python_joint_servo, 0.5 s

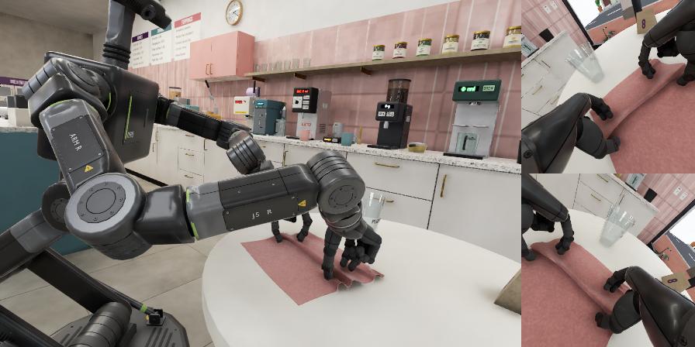R joints 53 39 -24 72 72 -75 -30, 607 -307 15, -5 12 -99, 78 63 4, 46, tips 16 17 124, 23 76 125, 6 79 124, -10 40 62, -21 40 56. L joints 84 -11 -92 72 36 -87 103, 530 -166 15, 6 -11 -99, -97 -26 -3, 39, tips 16 -20 124, 23 -72 125, 6 -76 125, -9 -40 60, -21 -40 55. Torso joints 190. Camera 425 -795 279, 4 98 -18, 100 -3 7
right.servo_j([0.928, 0.685, -0.425, 1.258, 1.259, -1.302, -0.529])
right.gripper.move(0.046)
right.move_thumb(0.016, 0.017, 0.124)
right.move_index(0.023, 0.076, 0.125)
right.move_middle(0.006, 0.079, 0.124)
right.move_ring(-0.010, 0.040, 0.062)
right.move_little(-0.021, 0.040, 0.056)
left.servo_j([1.459, -0.188, -1.604, 1.262, 0.632, -1.518, 1.804])
left.gripper.move(0.039)
left.move_thumb(0.016, -0.020, 0.124)
left.move_index(0.023, -0.072, 0.125)
left.move_middle(0.006, -0.076, 0.125)
left.move_ring(-0.009, -0.040, 0.060)
left.move_little(-0.021, -0.040, 0.055)
torso.move(0.190)

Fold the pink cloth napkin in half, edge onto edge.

right.servo_j([0.926, 0.685, -0.427, 1.259, 1.257, -1.302, -0.528])
right.gripper.move(0.070)
right.move_thumb(0.015, 0.001, 0.124)
right.move_index(0.024, 0.086, 0.125)
right.move_middle(0.006, 0.087, 0.125)
right.move_ring(-0.010, 0.040, 0.066)
right.move_little(-0.021, 0.040, 0.059)
left.servo_j([1.457, -0.189, -1.606, 1.259, 0.630, -1.517, 1.804])
left.gripper.move(0.069)
left.move_thumb(0.014, -0.001, 0.124)
left.move_index(0.023, -0.086, 0.125)
left.move_middle(0.006, -0.086, 0.126)
left.move_ring(-0.009, -0.040, 0.064)
left.move_little(-0.021, -0.040, 0.059)
